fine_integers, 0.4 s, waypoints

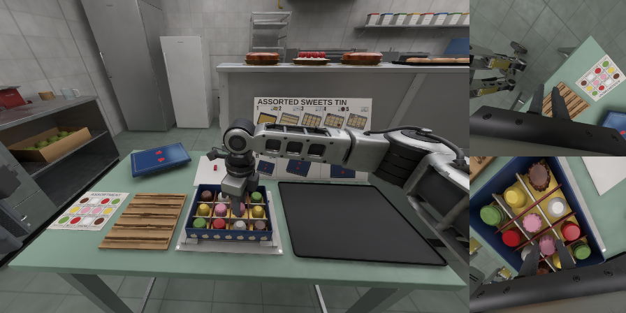R 438 -53 911, 0 0 -100, 88 -47 0, 33. L 308 310 1031, 0 0 -100, 94 34 0, 16. Base. Camera 129 -9 1268, 84 -9 -54, -10 -99 0
43786,-5299,91141,26933,16137,-62,3327,30794,31043,103148,17973,25710,-24,1591,0,0,0

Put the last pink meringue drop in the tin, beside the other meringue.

43779,-5379,90249,26982,16158,17,3131,30786,31046,103184,17975,25708,-21,1591,-14,-9,1
